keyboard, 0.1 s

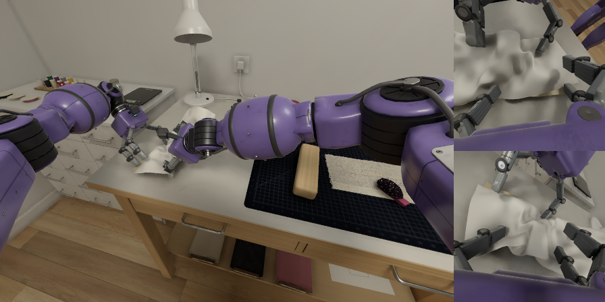R -186 397 494, -58 61 54, 37 -40 84, 125. L -248 413 506, 61 70 -37, -38 -15 -91, 128. Camera 429, 0 63 78, 100 0 0

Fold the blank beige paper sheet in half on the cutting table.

R> a1 w1 L> x1
